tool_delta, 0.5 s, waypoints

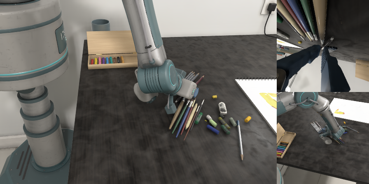R 168 413 617, 47 58 67, -82 0 57, 9. Camera 1190, 2 57 82, 100 -3 0

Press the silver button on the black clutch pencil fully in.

R556502431500501500501
